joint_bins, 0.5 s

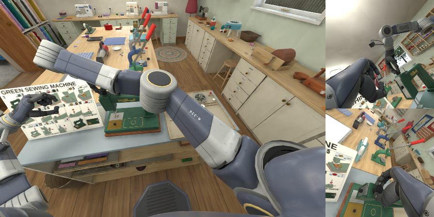R joints -38 99 -84 21 52 -92 75, 576 197 273, 0 0 -100, 94 -34 0, 19, tips 14 26 124, 24 59 125, 5 62 125, -10 43 56, -22 42 51. L joints 63 48 -30 59 126 -93 -75, 515 364 273, 46 -79 -41, -23 34 -91, 12, tips 17 -28 106, 17 -66 108, 6 -43 74, -10 -40 66, -21 -39 59. Torso joints 644. Base. Head -11 50. Camera 110 -12 621, 63 -13 -76, -20 -98 0

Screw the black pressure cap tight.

128 128 128 128 128 128 128 73 125 104 134 130 140 131 128 141 132 128 128 128 128 128 128 128 128 128 128 128 128 128 31 128 128 128 128 128 128 128 128 128 128 128 128 128 128 128 128 128 128 128 128 128
